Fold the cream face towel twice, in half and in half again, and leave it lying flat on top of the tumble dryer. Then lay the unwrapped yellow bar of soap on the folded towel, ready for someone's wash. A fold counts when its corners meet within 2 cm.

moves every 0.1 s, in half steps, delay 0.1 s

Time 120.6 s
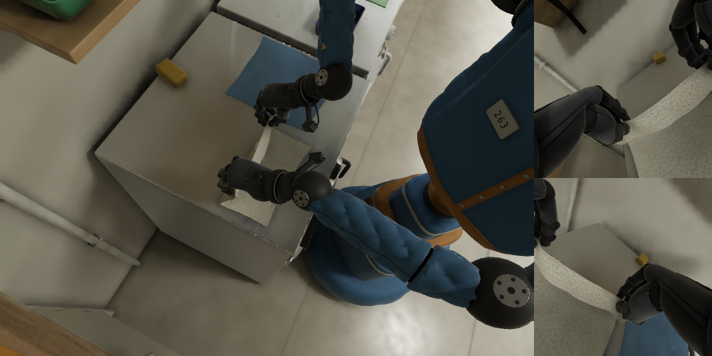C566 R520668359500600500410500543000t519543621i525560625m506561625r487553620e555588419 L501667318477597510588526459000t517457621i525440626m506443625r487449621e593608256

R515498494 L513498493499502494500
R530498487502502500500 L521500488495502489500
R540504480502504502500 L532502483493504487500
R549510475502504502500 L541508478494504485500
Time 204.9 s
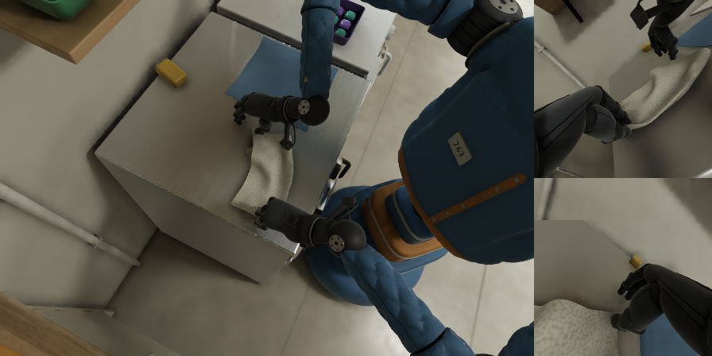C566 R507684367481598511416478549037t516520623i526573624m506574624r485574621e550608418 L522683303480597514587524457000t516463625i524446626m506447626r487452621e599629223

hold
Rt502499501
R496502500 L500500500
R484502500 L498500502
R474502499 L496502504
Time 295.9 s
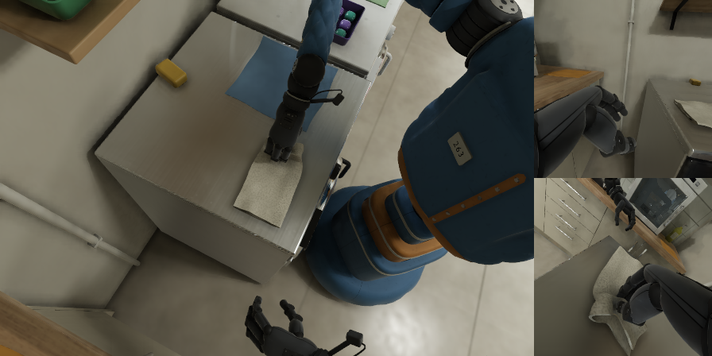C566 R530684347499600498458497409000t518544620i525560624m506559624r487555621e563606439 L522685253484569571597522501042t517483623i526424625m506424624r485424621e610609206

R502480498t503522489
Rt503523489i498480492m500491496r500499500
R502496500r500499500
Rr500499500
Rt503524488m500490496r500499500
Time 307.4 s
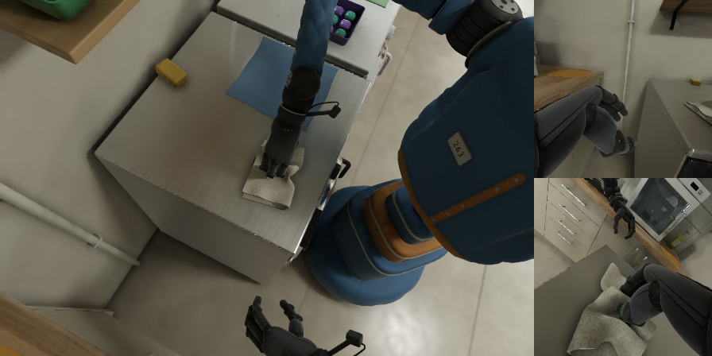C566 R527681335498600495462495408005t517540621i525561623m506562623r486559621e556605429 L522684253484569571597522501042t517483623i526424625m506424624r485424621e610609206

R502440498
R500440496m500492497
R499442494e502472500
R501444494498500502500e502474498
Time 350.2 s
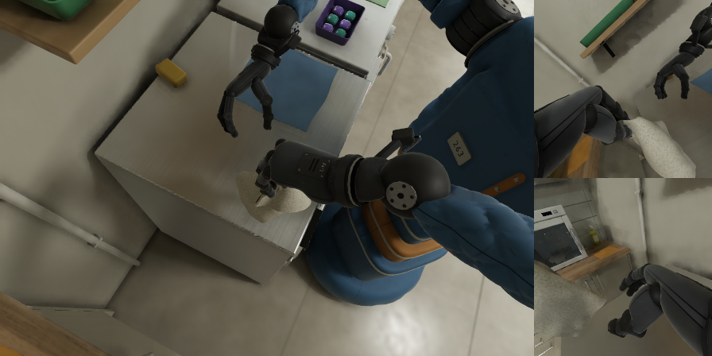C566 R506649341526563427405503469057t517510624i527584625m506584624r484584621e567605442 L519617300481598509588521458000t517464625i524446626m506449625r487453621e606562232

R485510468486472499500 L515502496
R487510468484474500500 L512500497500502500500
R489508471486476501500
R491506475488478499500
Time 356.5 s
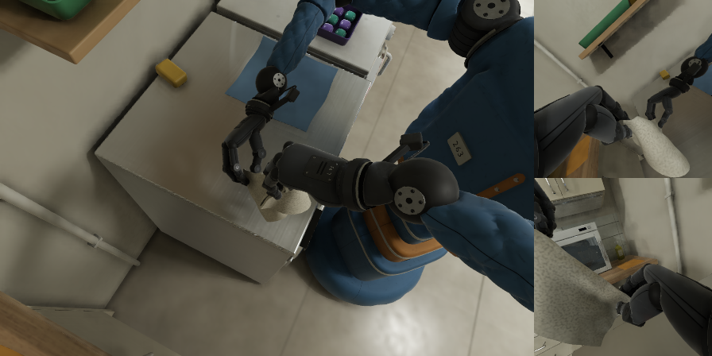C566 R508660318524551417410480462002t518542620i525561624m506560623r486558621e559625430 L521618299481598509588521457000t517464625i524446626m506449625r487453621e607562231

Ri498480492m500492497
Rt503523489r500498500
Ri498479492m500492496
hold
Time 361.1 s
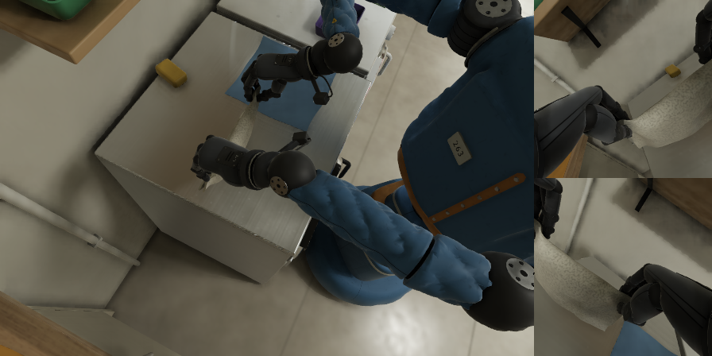C566 R510651365474597502409475532001t516543620i525560625m506560624r487554621e560619433 L488648318476596512586527457000t517464625i524446626m506449625r487453621e584600257

R496504504514512501500 L489524507e495546524
L498510502502500502500e497522512
Le497506506
R504496498502500500500
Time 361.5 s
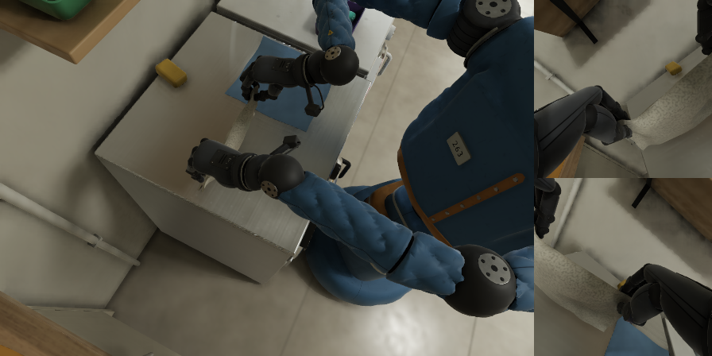C566 R509652366474596509411472535001t516543620i525560625m506560624r487554621e557619430 L486652319475596512586528457000t517464625i524446626m506449625r487453621e583604259

hold
hold
hold
hold
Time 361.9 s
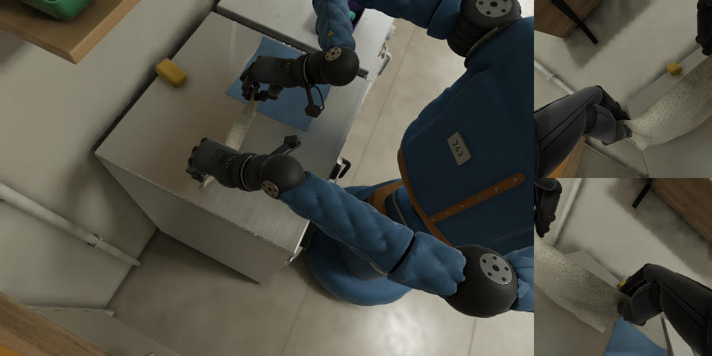C566 R509652366474596510411472535001t516543620i525560625m506560624r487554621e557620430 L486652319475596513586528457000t517464625i524446626m506449625r487453621e583604259

R504496498
L504494498
hold
L506496499
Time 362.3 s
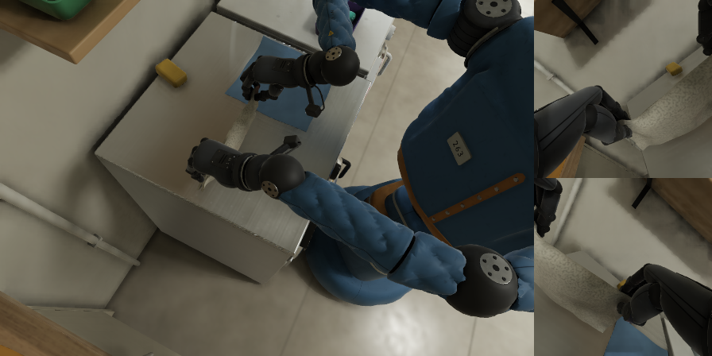C566 R510652366474596510411472535001t516543620i525560625m506560624r487554621e557620430 L486652319475596513586528457000t517464625i524446626m506449625r487453621e583604259

hold
hold
hold
hold
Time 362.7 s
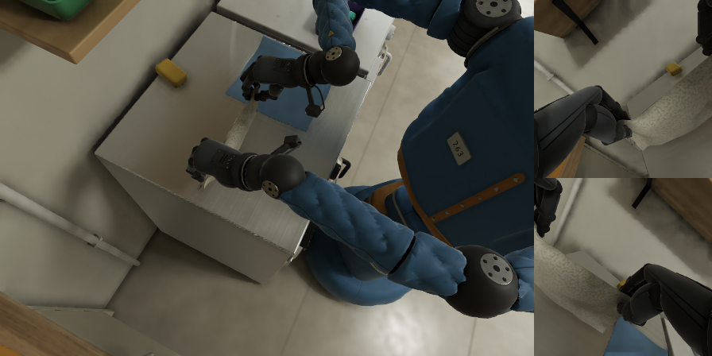C566 R510652366474596510411472535001t516543620i525560625m506560624r487554621e557620430 L486652319475596513586528457000t517464625i524446626m506449625r487453621e583604259

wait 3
R500504478 L500504478e501520490
R498514458 L499512456500500502500e501530474
R498520447 L498520443
R501522450 L500520446502500502500
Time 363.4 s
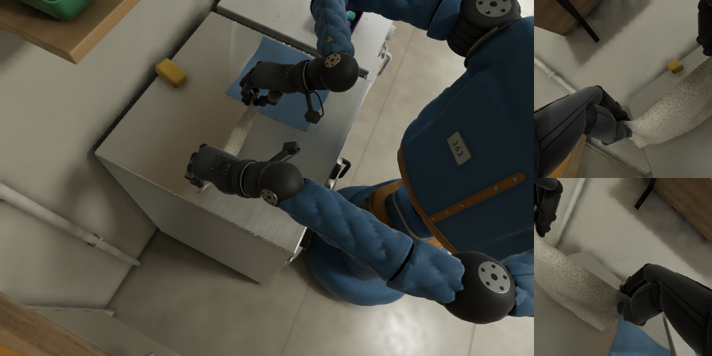C566 R509655360474596510410472535001t516543620i525560625m506560624r487554621e553622423 L485654313474596512586529458000t517464625i524446626m506449625r487453621e584608254

R511528457500500502500 L509524455502500502500
R518532462 L517530458502500504500
R528532467 L526534463
R535532470 L536534466502500502500
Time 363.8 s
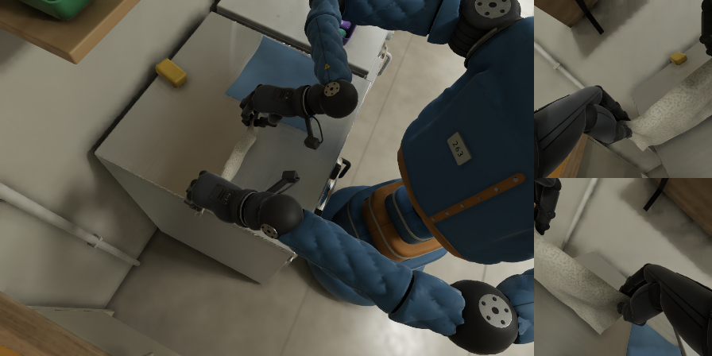C566 R511661351473596510411471535001t516543620i525560625m506560624r487554621e551627415 L486661303472595514585531458000t517464625i524446626m506449625r487453621e586611244

R541530474e489496471 L543532472
R543530476502500502500e481468470 L547532477500500502500
R543528478e478460465 L546530479500500502500
R545530479e480464460 L546530479502500502500
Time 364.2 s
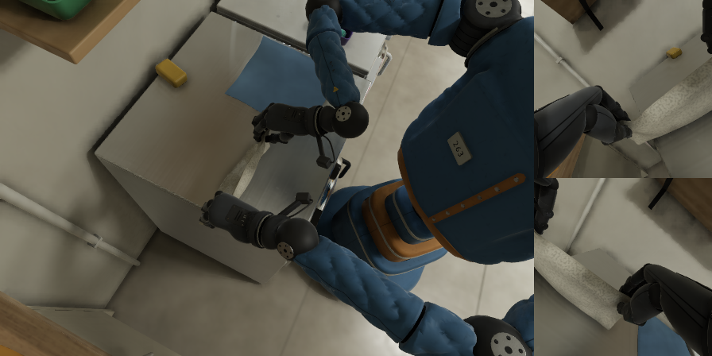C566 R519669345472595511411470535001t516543620i525560625m506560624r487554621e547623408 L495668298470594514585533458000t517464625i524445626m506449625r487453621e590614233

R545528479e481462456 L546530479502500502500
R546526479500500500500e483468450 L549528477502502502500
R546526479e486474444 L549530477502502502500
R545524479e488474442 L546526479
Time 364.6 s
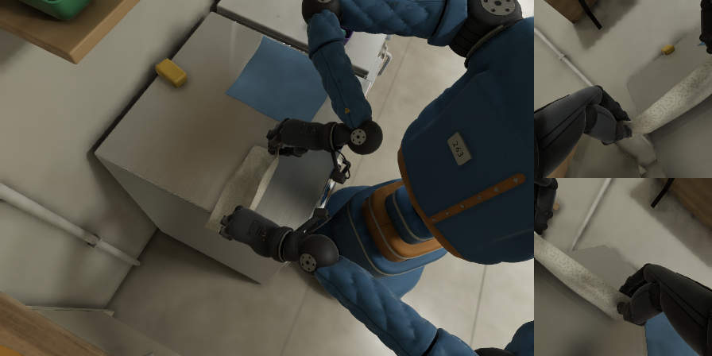C566 R529676341472595511411470535001t516543620i525560625m506560624r487554621e544617397 L504675293469594516584535458000t517464625i524445626m506449625r487453621e597622223

R546524479e493482437 L548526479500500502500
R546524479502500500500e495486435 L546524479
R542520480e496488439 L542524480502500502500
R534516483t504521490i498481492m500491496e499492450 L536518484
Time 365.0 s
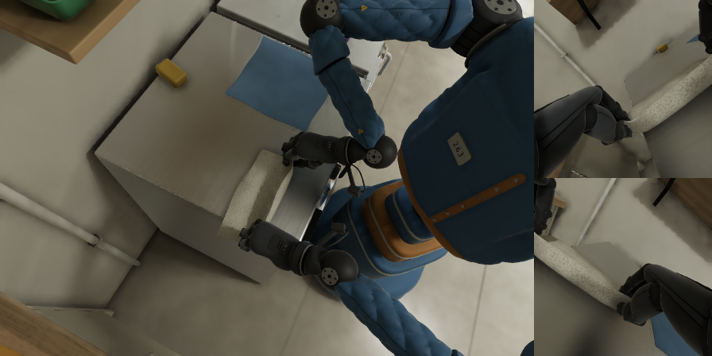C566 R538681336471595511411469534001t516543620i525560625m506560624r487554621e543613384 L514681288467593516583537459000t517464625i524445626m506449625r487453621e604629215

R523508490500500500500t504515494i499484494m500493497e501494468 L525512489t503471487i499517492m500507495r500497500
R513498495t503513495i499485495m500494497e502494482 L515500496t501484495i499508497m500502498r500495500
R508496499t503508497i499489496m500496498r500502500e501494488 L510496499500500500500t500501499i501494500m500492500r499492500
R508496499t502498501i500496498m500499499r500505500e499492492 L508496499t500498499i500501498m500497499
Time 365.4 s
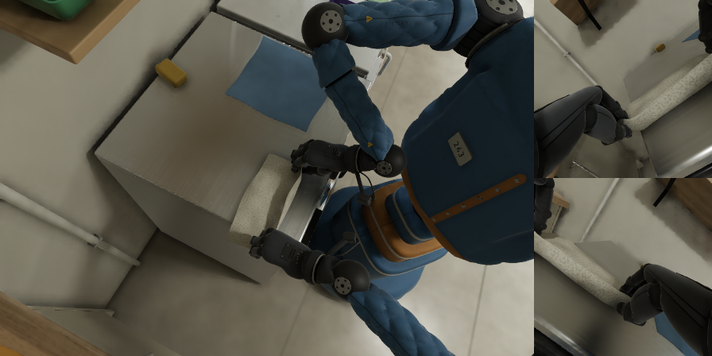C566 R542683334471595511412469534002t516542621i525560625m506560625r487554621e543612379 L518683286466593517583538459001t517463624i524444626m506448625r487450621e607630213

R508494499t501488503i500503500m500503500r499508499e501492492 L506494499t500503499i500496498m500492499r499492500
R510494499t501489503i500502500m500501500r499507500e501494492 L508492499t500500499i500500498m500497499r500496500
R510494497t501485502i501508500m500507500r499509500e501494492 L508492497t500507499i501494499m500492500r499493500
R508494497t500495500i500502500m500502500r500503500e501494490 L508494497t500504500i500497500m500497501r500496500
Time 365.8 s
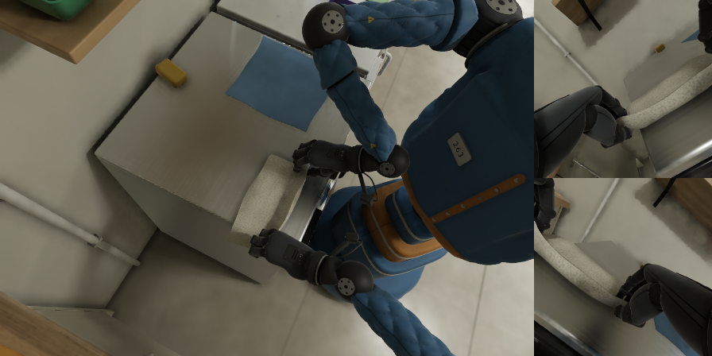C566 R544683334471595511411469534014t517532624i525562625m506562624r486562621e543611376 L520682285466593517583538459008t517465623i525441624m506440624r486441621e609630211

R508494497t500494500i501506500m500506500r499506500e501494490 L508496497t500508500i501493500m500493500r499492500
R508492499t499500500i500501500m500501500r500502500e501492492 L508494499t500504500i500497501m500497500r500496500
R506480501t500494500i501507500m500507500r499507500e500480496 L506480501t500508500i501492501m500493500r499492500
R504466500t500491500i501509500m500510500r499510500e500470502 L504464500t500511500i501489500m500489500r499489500
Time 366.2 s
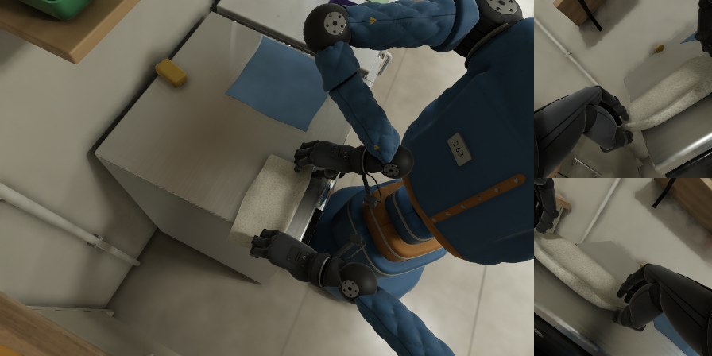C566 R545681333471595511411469534025t517526624i525568625m506567624r486568621e543608375 L521681285466593517583537459022t517472623i525434624m506434624r486434621e609629210

R502450500m500509500e502454502 L502448500i501490500m500490500r499490500
R502444502e501448508 L502444502
R502462500 L502462500t500503500
R502486500 Lr500499500
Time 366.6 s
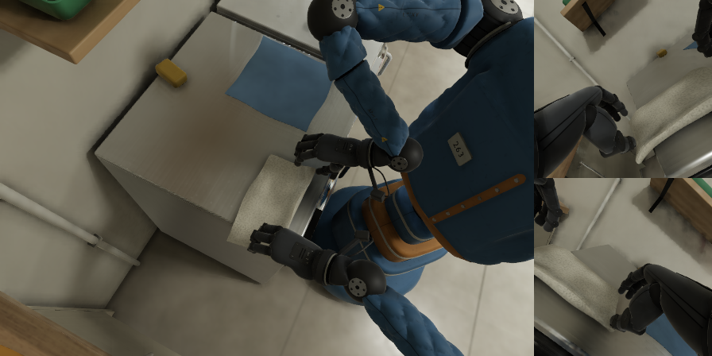C566 R545671333471595511411469534043t517517624i526576625m506577624r485577621e543599376 L521671284466593517583538459042t517482623i526424625m506423624r485424621e609623209

hold
L502498502
hold
hold
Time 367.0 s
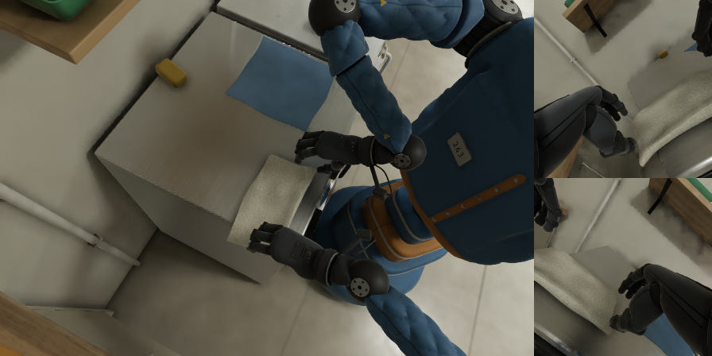C566 R545671333471595511411469534043t517517624i526576625m506577624r485577621e543600376 L521671284467593517583537459044t517483623i526423625m506423624r485423621e609623209

R502498502 L502496502
L500496504
R502498502
L502498502
hold
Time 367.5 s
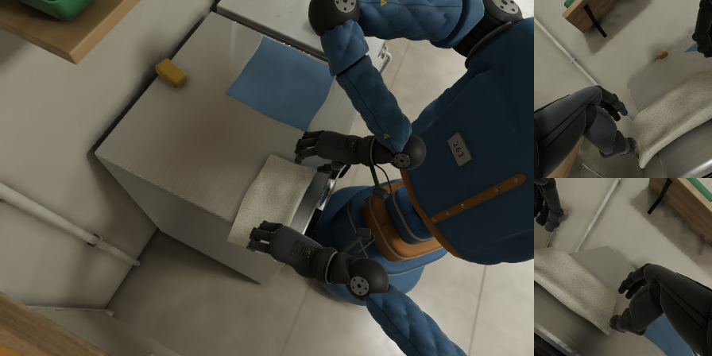C566 R545671333471595511411469534043t517517624i526576625m506577624r485577621e543600376 L521671285467593517583537459044t517483623i526423625m506423624r485423621e608623209

hold
R485498508500484500500 L497498492506504499500
R468500517500468498500 L492498481512506499500
R462500520500464498500 L491498475514506497500
R462500520500464498500e508468573 L492500477514508497500
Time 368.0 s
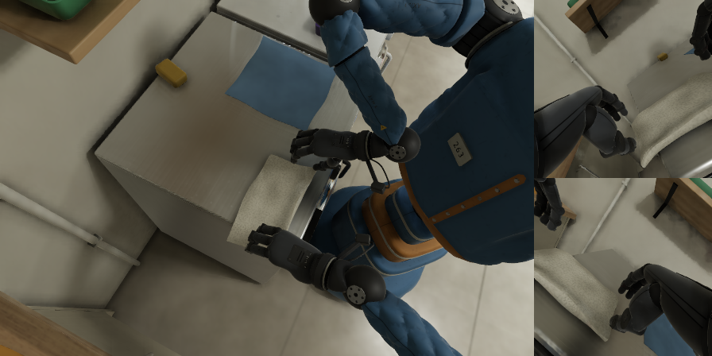C566 R540671335471595507407470521043t517517624i526576625m506577624r485577621e543595386 L519671282468592523582539459044t517483623i526423625m506423624r485423621e610621207

R462498520500462498500e513474582 L490500477514508497500
R462498518500462498500e516500600 L490502477514506497500
R462500520500462498500e522524613 L492506483514506497500
R460502520498462498500e530530614 L488504477514506497500
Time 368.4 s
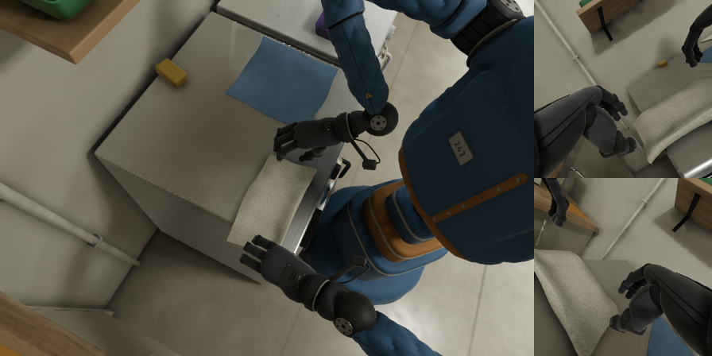C566 R532672339471596500404471493043t517517624i526576625m506577624r485577621e547594407 L517672278471589535581542459044t517483623i526423625m506423624r485423621e608611208

R459500522498464498500e539534611 L485500470514504499500
R461500524500464498500e545540603 L487500466512504497500
R465500526500462500500e552534598 L493502473512506497500
R471504531498462498500e554532582 L495508475514506497500
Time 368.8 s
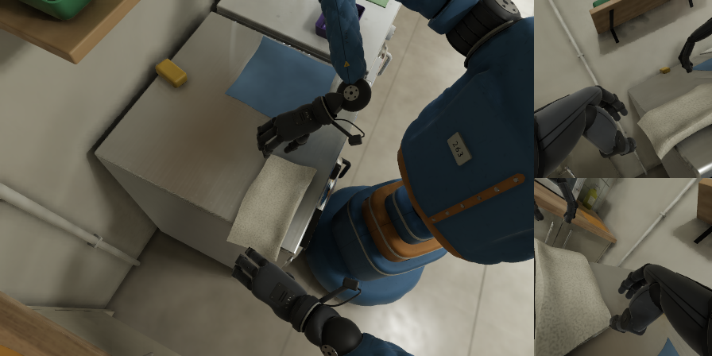C566 R523673343474596493410473467043t517517624i526576625m506577624r485577621e556601429 L514672272474586545580545460044t517483623i526423625m506423624r485423621e602599215

R474506535498464498500e555532572 L492512477514508497500
R480506538500464498500e554528564 L490512477514508497500
R491508543500462498500e551516554 L490510479514506497500e486538515
R501510544500462498500e548510543 L494514479514506497500e489546511
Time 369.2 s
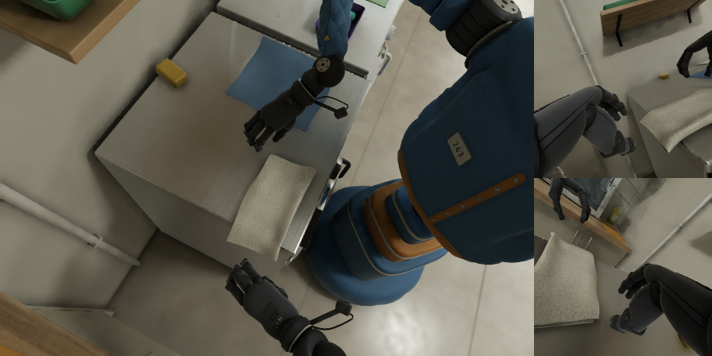C566 R518674350478597487420474446043t517517624i526576625m506577624r485577621e565605441 L512674268478581554578548460044t517483623i526423625m506423624r485423621e599601218

R506508541500464498500e539506534 L494512481514506497500e488548515
R508506535500466498500e528498521 L496512483512506497500e490546515
R504500521500478500500 L499506490
hold
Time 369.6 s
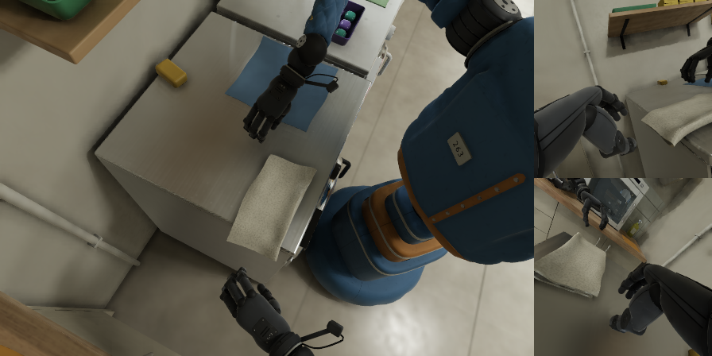C566 R519677359484597481439476425043t517517624i526576625m506577624r485577621e575606450 L510678264483575564578550461044t517483623i526423625m506423624r485423621e597611221

L502496498
R504498498500500500500
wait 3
R502496498
L504498496
hold
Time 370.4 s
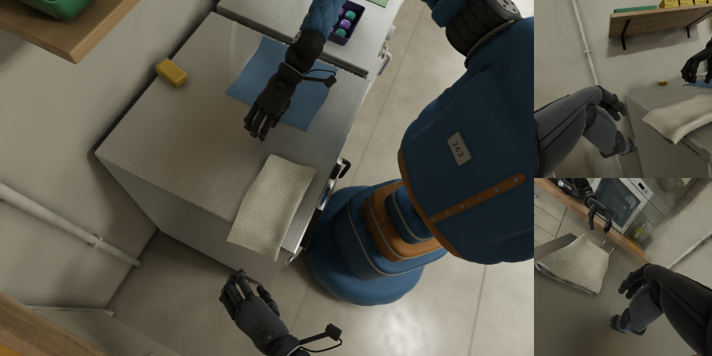C566 R519677359485597481440476424043t517517624i526576625m506577624r485577621e575606450 L510678263483575564578550462044t517483623i526423625m506423624r485423621e597611220

hold
hold
L504496500502500500500
L504494502504500498500
L503492506509498495500
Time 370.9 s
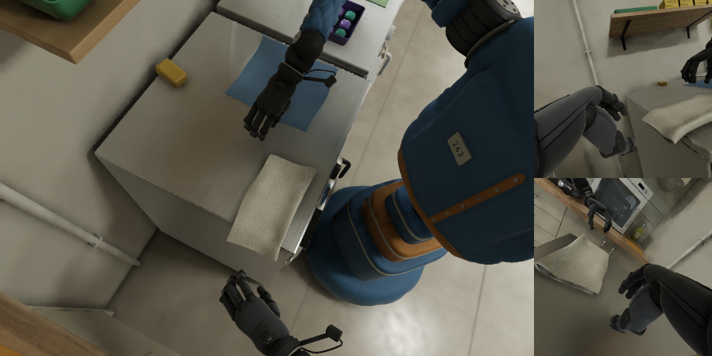C566 R519677359485597481440476424043t517517624i526576625m506577624r485577621e575606450 L510678263484574565578550462044t517483623i526423625m506423624r485423621e597611220

L504490515515496492500
L508486519522494486500
L508482521526492481500
L507476525533490477500
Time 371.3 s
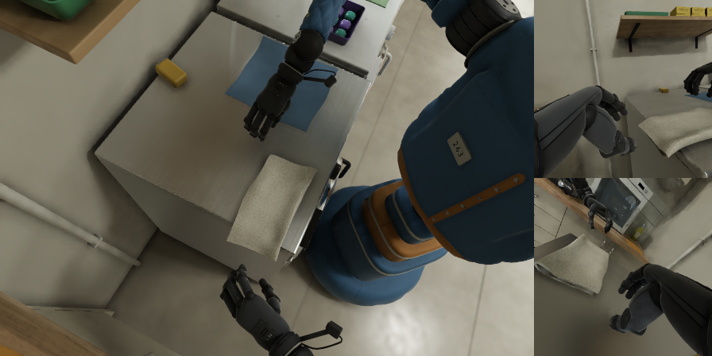C566 R519677359485597481440476424043t517517624i526576625m506577624r485577621e575606450 L511676267487567573583547471044t517483623i526423625m506423624r485423621e597612220

L509472531539490474500
L509468531543488470500
L507464531550488465500
L507460531554488462500e498504504
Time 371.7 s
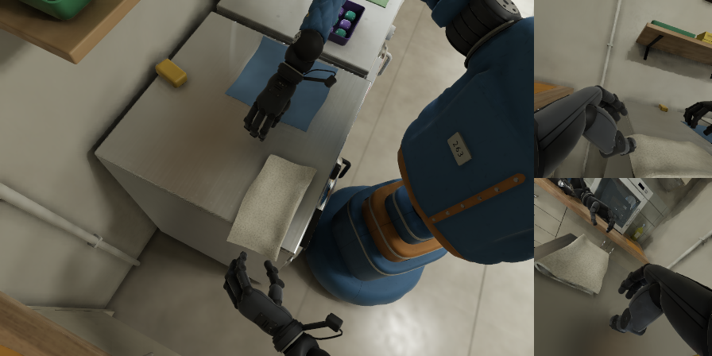C566 R519677359485597481440476424043t517517624i526576625m506577624r485577621e575606450 L512669274492545589594534491044t517483623i526423625m506423624r485423621e598612219

L507458531561490458500e500504504
L507454531565490455500e500504502
L505454527570490449500e502504498
R502496498 L504452521572492447500e502504498
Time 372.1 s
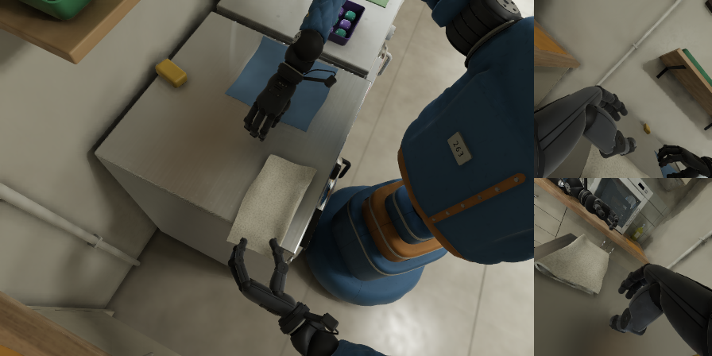C566 R519677359485597481440475424043t517517624i526576625m506577624r485577621e575606450 L513657282492495600600495508044t517483623i526423625m506423624r485423621e598613219

L502454516576494444500e500508498
L501458512581496442500e502506498
L501462508583498440500e502504498
L501466506585500439500e502504498
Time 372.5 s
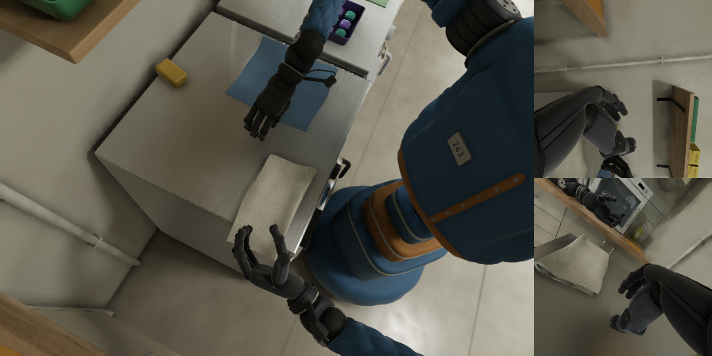C566 R519677359485597481440476424043t517517624i526576625m506577624r485577621e575606449 L512647284478452585589455498044t517483623i526423625m506423624r485423621e599613218

L502474504587500439500e502506496
L504482504589502437500e502506496
L506488505591504437500e502504498
L510492505591506439500e504504496
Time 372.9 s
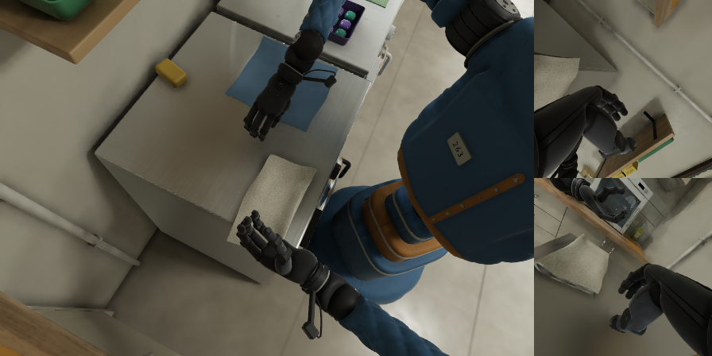C566 R519677359485597481440476424043t517517624i526576625m506577624r485577621e575606450 L511642284443426536557433452044t517483623i526423625m506423624r485423621e600614217

L513502509591506439500e505504494
L517508514591506439500e502504496
L522510518589508439500e505504494
L528512523589508441500e505502494
